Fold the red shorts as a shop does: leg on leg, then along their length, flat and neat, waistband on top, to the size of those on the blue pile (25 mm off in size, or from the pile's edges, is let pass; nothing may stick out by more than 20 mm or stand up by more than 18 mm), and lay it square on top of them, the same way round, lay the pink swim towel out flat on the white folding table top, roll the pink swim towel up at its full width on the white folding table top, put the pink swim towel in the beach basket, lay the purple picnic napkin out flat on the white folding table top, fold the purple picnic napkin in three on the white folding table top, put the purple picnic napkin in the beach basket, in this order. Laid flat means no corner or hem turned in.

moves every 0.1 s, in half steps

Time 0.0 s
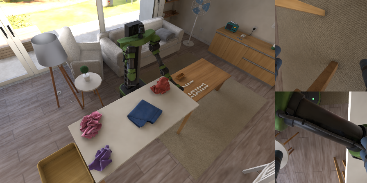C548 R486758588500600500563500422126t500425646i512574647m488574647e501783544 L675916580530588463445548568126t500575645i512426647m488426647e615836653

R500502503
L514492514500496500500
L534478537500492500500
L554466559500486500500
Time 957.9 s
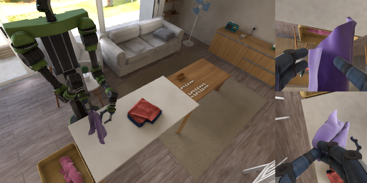C548 R429714397518595475446531578000t500492646i512502647m488503648e366738447 L442783417445558439574501433041t500530645i512470646m488471646e411752535

L471506477i500504500
L473508478t500499500i500500501m500501500
L471508477t500496499i500503500m500503500
L473508478t500499500i500502500m500501500
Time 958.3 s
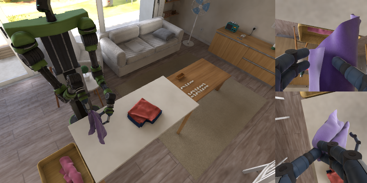C548 R429714397518595475446531578000t500492646i512502647m488503648e366738447 L438784414445558439574501433036t500527645i512472647m488474646e412752534

Lt500497500m500502500
L488502491t500501500i500500501m500499500
Lt500501500i500501500m500500501
hold
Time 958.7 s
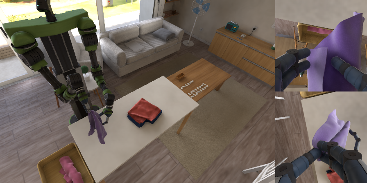C548 R429714397518595475446531578000t500492646i512502647m488503648e366738447 L436785412445558439574501433034t500525645i512474647m488475646e412752533

hold
hold
Lm500500499
hold
hold
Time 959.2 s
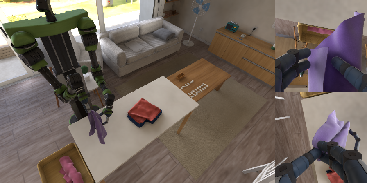C548 R429714397518595475446531578000t500492646i512502647m488503648e366738447 L436785412445558439574501433034t500526645i512475647m488475646e412752533

hold
hold
Lt500496500i500505500m500504500
hold
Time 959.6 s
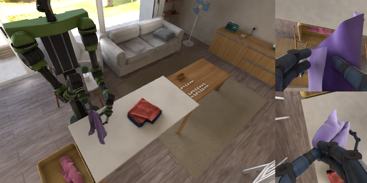C548 R429714397518595475446531578000t500492646i512502647m488503648e366738447 L436785412445558439574501433031t500524645i512477647m488476646e412752533

Li500505500m500504500
Lt500496500i500505500m500504500
Lt500496500i500505500m500504500
Li500505500m500504500
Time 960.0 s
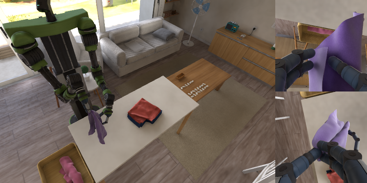C548 R429714397518595475446531578000t500492646i512502647m488503648e366738447 L436785412445558439574501433021t500520645i512483647m488481646e412752533

Lt500496500i500505500m500504500
Lt500496500i500505500m500504500
Li500505500m500504500
Lt500496500i500505500m500504500
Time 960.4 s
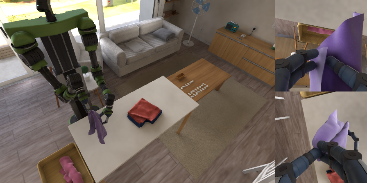C548 R429714397518595475446531578000t500492646i512502647m488503648e366738447 L436785412445558439574501433012t500516645i512488647m488485646e412752533

Lt500496500i500505500m500504500
Li500505500m500504500
Lt500496500i500505500m500504500
Lt500496500i500505500m500504500
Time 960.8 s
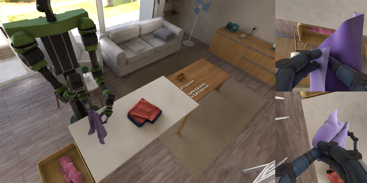C548 R429714397518595475446531578000t500492646i512502647m488503648e366738447 L436785412445558439574501433004t500512645i512493647m488489646e412752533

Li500505500m500504500
Lt500496500i500505500m500504500
Lt500496500m500504500
Lt500496500i500504499m500505500
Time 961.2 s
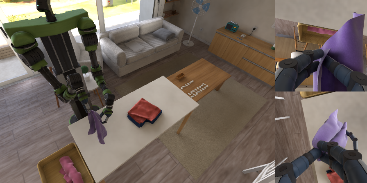C548 R429714397518595475446531578000t500492646i512502647m488503648e366738447 L436785412445558439574501433000t500509646i512496648m488493646e412752533

Lt500495500i500504499m500505500
Lt500494500m500505500
Lt500495498i500506498m500502499
Lt500489495i500511495m500508496
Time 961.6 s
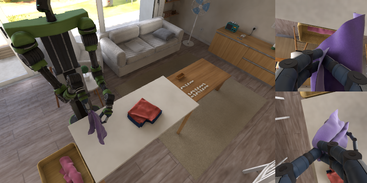C548 R429714397518595475446531578000t500492646i512502647m488503648e366738447 L436785412445558439574501433000t500507647i512495649m488495647e412752533

Lt500483491i500516492m500513493
Lt500482491i500517492m500514494
hold
Lm500513494
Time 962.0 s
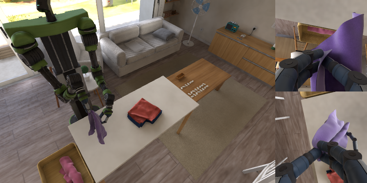C548 R429714397518595475446531578000t500492646i512502647m488503648e366738447 L436785412445558439574501433000t500507646i512496648m488497647e412752533

hold
hold
hold
hold
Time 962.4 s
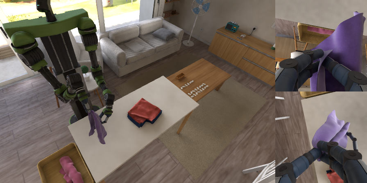C548 R429714397518595475446531578000t500492646i512502647m488503648e366738447 L436785412445558439574501433000t500507646i512496648m488497647e412752533

hold
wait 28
R496500495 L509486505505500493500
R497500490 L523470513509498488500
R497500487500502500500 L532458518512498483500
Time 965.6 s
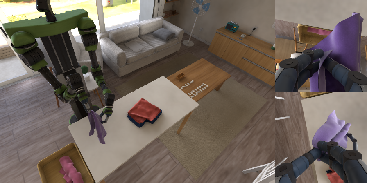C548 R428714396518595475446531578000t500492646i512502647m488503648e366738447 L437783413447560440574500433000t500507646i512496648m488497647e412752533

R497500487 L535456518514498482500
R497502487 L535456518515498480500
R496502485500502500500 L535456518515498480500
R496502485 L535454518515498480500
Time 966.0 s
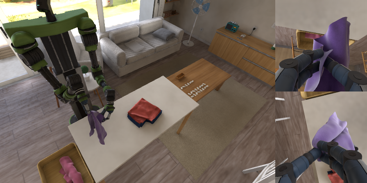C548 R428714394518595475446531579000t500492646i512502647m488503648e366737446 L443776417454570445575497434000t500507646i512496648m488497647e412752532

R494500487500504500500 L533454520515498480500
R496500488 L532454518515498480500
R496500485 L534456517515498480500
R498504484 L534456511515498480500
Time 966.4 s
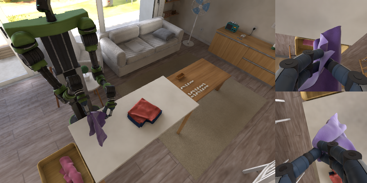C548 R428714392517595475448531580000t500492646i512502647m488503648e366737445 L449769420463578450576494435000t500507646i512496648m488497647e414751530

R498508481500502500500 L534460504514498479500
R498512481 L533462500514496479500
R498512481 L533462497515496478500
R498512481 L535462496517496479500
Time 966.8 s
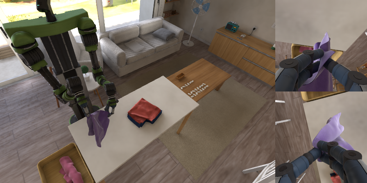C548 R428716389517595475448530580000t500492646i512502647m488503648e365737444 L455763421473586456576491435000t500507646i512496648m488497647e417750525

R500512480 L533462494517496479500
R500514480 L535464496515496480500
R500514480500502500500 L533462497514496479500
R498512481 L533462497514496479500
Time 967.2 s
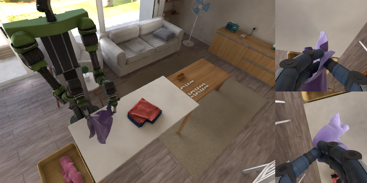C548 R429718386517595475448530580000t500492646i512502647m488503648e364737443 L462757420484592463576487436000t500507646i512496648m488497647e420749518

R498512481 L533462497515496478500
R498512481 L533462494515496478500
R500514480 L533464494517496479500
R501522479 L531470491514496479500
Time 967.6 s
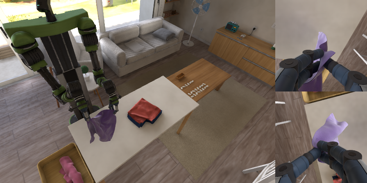C548 R429720383516595475449530581000t500492646i512502647m488503648e364738443 L468752420496596471576484437000t500507646i512496648m488497647e422746512

R504532476 L530476486511496481500
R506540472 L530482484509496483500
R508542471499502498500 L531482481508496481500
R508542471 L531484481508496481500
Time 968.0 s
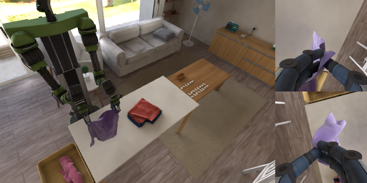C548 R430725379516595474449530581000t500492646i512502647m488503648e362738443 L473748418506597477575480437000t500507646i512496648m488497647e424744506

R506544472 L531484481508498481500
R506544472 L531484481506498482500
R506544472 L529482479506498482500
R508542471 L529484479506496482500
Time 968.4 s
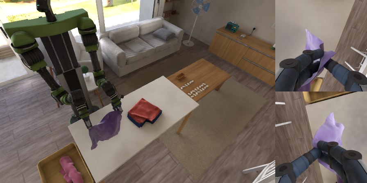C548 R432733375516595474450531581000t500492646i512502647m488503648e360740443 L479746414516597481574475437000t500507646i512496648m488497647e426742502

R508542471 L529484479508496481500
R508544471 L531484481508496481500
R507542474 L529484482508496484500
R505530481 L520488487506498488500
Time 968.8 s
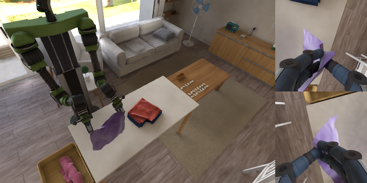C548 R433739370516595474450531581000t500492646i512502647m488503648e358740442 L485743411526595485572470438000t500507646i512496648m488497647e427740497

hold
hold
hold
R496500501 L497498500
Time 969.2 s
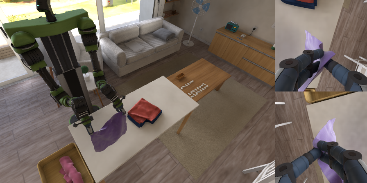C548 R434742369517595474450531581000t500492646i512502647m488503648e358740442 L486742410529595487572469437000t500507646i512496648m488497647e427739496

hold
hold
hold
L496498501
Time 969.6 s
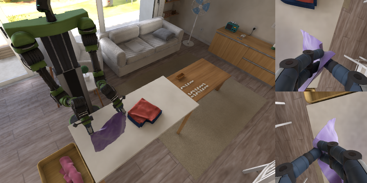C548 R434742369517595474450531581000t500492646i512502647m488503648e358740442 L486742410529595487572469437000t500507646i512496648m488497647e427739496

hold
hold
L497498500
hold
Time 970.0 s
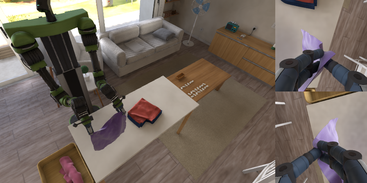C548 R434742369517595474450531581000t500492646i512502647m488503648e358740442 L486742411529595487572469437000t500507646i512496648m488497647e427739496

hold
hold
hold
hold
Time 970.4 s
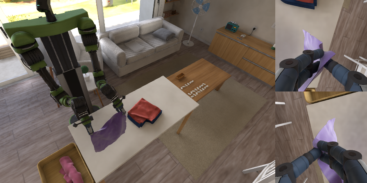C548 R434742369517595474450531581000t500492646i512502647m488503648e358740442 L486742410529595487572469437000t500507646i512496648m488497647e427739496

hold
hold
hold
hold
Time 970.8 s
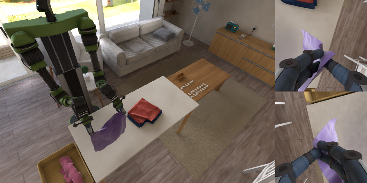C548 R434742369517595474450531581000t500492646i512502647m488503648e358740442 L486742410529595487572469438000t500507646i512496648m488497647e427739496

hold
hold
hold
hold
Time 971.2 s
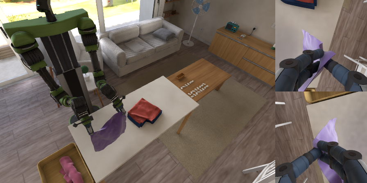C548 R434742369517595474450531581000t500492646i512502647m488503648e358740442 L486742410529595487572469437000t500507646i512496648m488497647e427739496

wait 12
R503512490499498498500 L505510493497502500500
R508524481496498498500 L512524486496502498500
R512534473 L519534480495502497500
R515538470495498497500 L523538477495504497500
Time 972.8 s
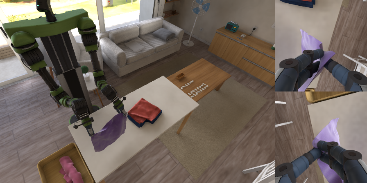C548 R435745366517595473449532580000t500492646i512502647m488503648e358740442 L488745409529594485571468437000t500507646i512496648m488497647e427739497

R515538470495498497500 L523538477495504497500
R513540472493498495500 L523538477495504497500
R513538472 L521538478493504495500
R510538471495498497500 L519538480
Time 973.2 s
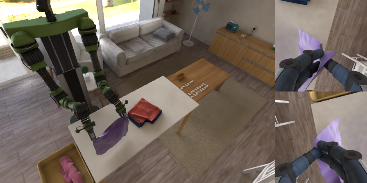C548 R438751362519594470449535578000t500492646i512502647m488503648e357740442 L492751405531593482569465437000t500507646i512496648m488497647e428739497

R505538483 L511538489495502497500
R498538497498500497500 L502538499
R491538507 L493538508
R487536513 L488536514
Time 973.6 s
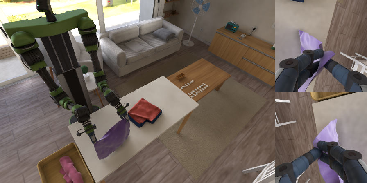C548 R439757360520593469449537578000t500492646i512502647m488503648e356741443 L494758404532593480568463437000t500507646i512496648m488497647e428740499

R477532523 L479530525
R470528534 L472524532
R465522540 L464522539
R462520543 L462520543
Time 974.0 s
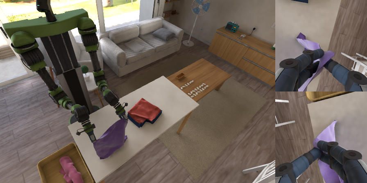C548 R435762364521593469450538578000t500492646i512502647m488503648e351744447 L490762408532592479568462437000t500507646i512496648m488497647e425743505

R461520544 L461520544
R462522543 L461520544
R462528543 L461526544
R462532543 L462530543500502500500
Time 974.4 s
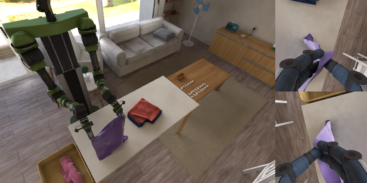C548 R430765371521593469450538578000t500492646i512502647m488503648e344748453 L484766415532592479568462437000t500507646i512496648m488497647e420747512

R462536543500498500500 L462536543499502498500
R462538543 L462538543
R464538541 L462540543
R464540541 L464540541499502498500
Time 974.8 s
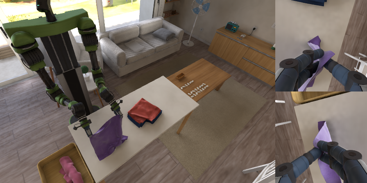C548 R424771378521593469449538577000t500492646i512502647m488503648e337750459 L479772422532592478567462437000t500507646i512496648m488497647e416750522

R464540541 L464538541
R464540541 L465540543
R463540540501498502500 L464538541497502500500
R464540539 L464540541
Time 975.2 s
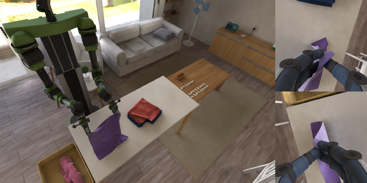C548 R418778385521593469449538577000t500492646i512502647m488503648e329752465 L473778429533592477566461437000t500507646i512496648m488497647e412752531

R464540539 L464538541
R465540540 L464538541
R465540540 L465540540499502498500
R465544540 L467544539
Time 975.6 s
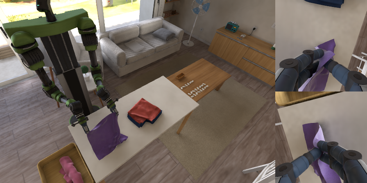C548 R413784392521593469448537577000t500492646i512502647m488503648e322752471 L468784436533591476566460436000t500507646i512496648m488497647e408752540

R467546539503498500500 L469546538498502501500
R467546536 L467546536
R467548536 L467546536
R467548536501498502500 L467546536
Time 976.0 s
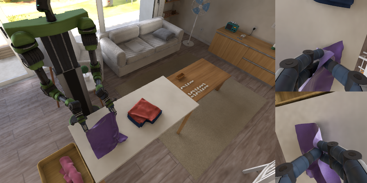C548 R408790397521593470448537577000t500492646i512502647m488503648e315752475 L463791441532591475565459436000t500507646i512496648m488497647e405752548

R467548536 L467548539500502500500
R470546536501498502500 L469548538
R467548536 L467548539
R467546536503500500500 L467546536498502501500
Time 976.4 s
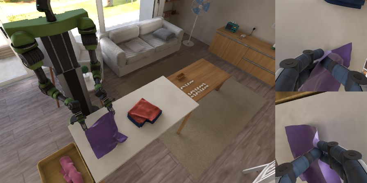C548 R403799404520593471446536577000t500492646i512502647m488503648e309751479 L458799448532591475565459436000t500507646i512496648m488497647e403751556

R467546536503500500500 L467546536
R469546535504498502500 L467546536
R470548534 L470546536498502501500
R469550532504498502500 L473546534
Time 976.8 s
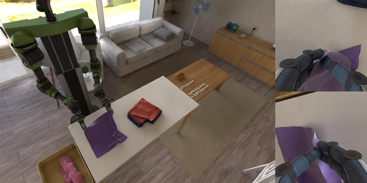C548 R398806410520594472446534577000t500492646i512502647m488503648e303749482 L453806455531591473565459436000t500507646i512496648m488497647e402749563

R472550532504498502500 L473548534498504501500t500483491
R472548532 L474548531
R474548531504498502500 L472550532498504501500
R472546529505498503500 L472548532496502501500
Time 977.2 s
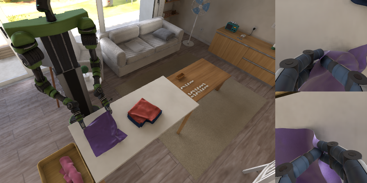C548 R394813415519595474445532577000t500492646i512502647m488503648e299748483 L449813460530591472564459435000t500506646i512496648m488497647e402748568

R472548529 L472548532496502501500
R474544528 L474546531
R481532520502500503500 L481532520498502501500
R487520510
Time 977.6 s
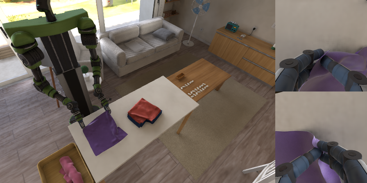C548 R389821421518595476444530577000t500492646i512502647m488503648e296747484 L444821465530591470563458435000t500506646i512496648m488497647e402746572

L496506501
hold
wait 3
L500502497
R500502497 L502502496
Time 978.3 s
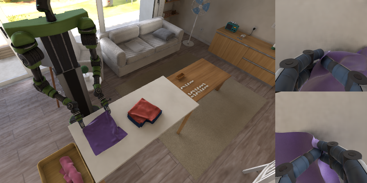C548 R389822421517596476444529577000t500492646i512502647m488503648e296747484 L444822466529591470563458435000t500506646i512496648m488497647e402746572

R502502496
hold
L500502497
hold
hold
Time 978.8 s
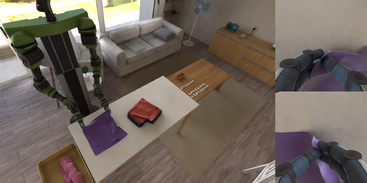C548 R389822421517596476444529577000t500492646i512502647m488503648e296747484 L444822466529591470563458435000t500506646i512496648m488497647e402746572

hold
R509486488499500498500 L510484487
R517470476498500497500 L520468477
R525456467 L530454466500500503500
R529452462498502497500 L532452467
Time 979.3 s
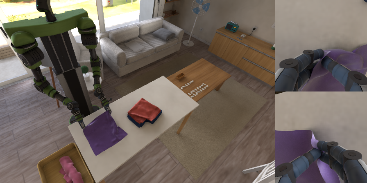C548 R391818418518595475444530577000t500492646i512502647m488503648e297748484 L447818463529591470563458435000t500506646i512496648m488497647e401747570

R530452461498502497500 L534450466500500503500
R530450461495502497500 L534450466500500503500
R529452462 L534450466
R527450461496502498500 L531450465500500503500
